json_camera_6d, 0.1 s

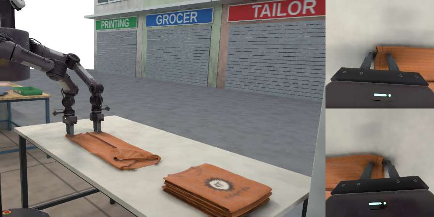R -579 165 1832, 1 99 12, -64 -8 76, 42. L -435 151 1945, 1 99 11, 64 8 -76, 42. Base. Camera 524, 5 -98 -18
{"right": {"position": [-0.579, 0.165, 1.832], "rotation": [-0.768, 0.086, -0.634, -0.640, -0.081, 0.764], "gripper": 0.042}, "left": {"position": [-0.435, 0.151, 1.945], "rotation": [0.767, -0.079, 0.637, 0.642, 0.083, -0.762], "gripper": 0.042}, "base": [0.000, 0.000, 0.000]}

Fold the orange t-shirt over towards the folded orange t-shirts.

{"right": {"position": [-0.577, 0.168, 1.830], "rotation": [-0.768, 0.086, -0.634, -0.640, -0.081, 0.764], "gripper": 0.033}, "left": {"position": [-0.433, 0.155, 1.944], "rotation": [0.767, -0.079, 0.637, 0.641, 0.083, -0.763], "gripper": 0.033}, "base": [0.000, 0.000, 0.000]}
